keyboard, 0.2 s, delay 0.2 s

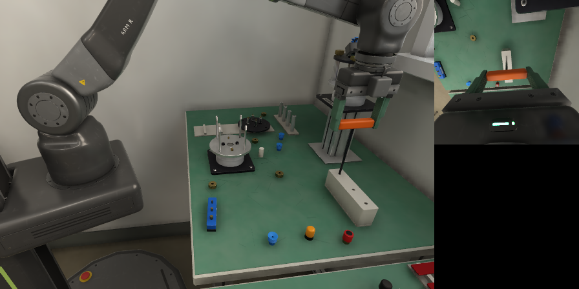R 306 247 508, 0 100 0, 99 0 13, 84. Base. Camera 1259, 0 51 86, 100 1 0

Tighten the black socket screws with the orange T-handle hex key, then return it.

> s3 x10
